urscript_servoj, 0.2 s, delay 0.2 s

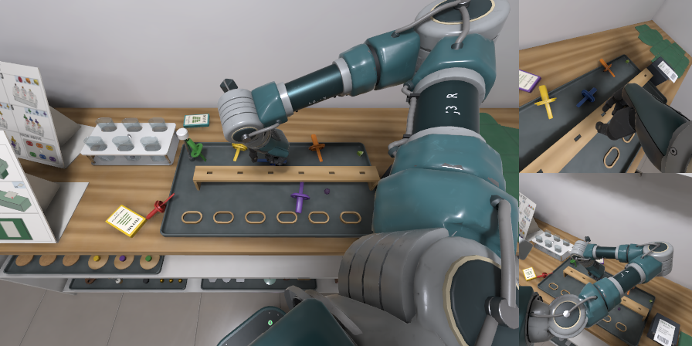R joints 111 60 -125 128 -109 94 -9, 428 -269 1014, 23 14 -96, -15 -97 -18, 13, tips 15 27 125, 15 66 126, 7 44 74, -10 40 66, -21 40 59. Torso joints 771. Base. Head -34 54. Camera 113 -46 1482, 48 -33 -82, -57 -82 0
servoj([1.9299, 1.0518, -2.1805, 2.2299, -1.9041, 1.6489, -0.1589])
rq_move(221)
set_thumb([0.015, 0.027, 0.125])
set_index([0.015, 0.066, 0.126])
set_middle([0.007, 0.044, 0.074])
set_ring([-0.010, 0.040, 0.066])
set_little([-0.021, 0.040, 0.059])
set_torso([0.771])
set_base([0.000, 0.000, 0.0000])
set_head([-0.6014, 0.9503])

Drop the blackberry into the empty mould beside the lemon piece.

servoj([1.9317, 1.2970, -2.2304, 2.3329, -1.9126, 1.7749, -0.0467])
set_index([0.015, 0.067, 0.126])
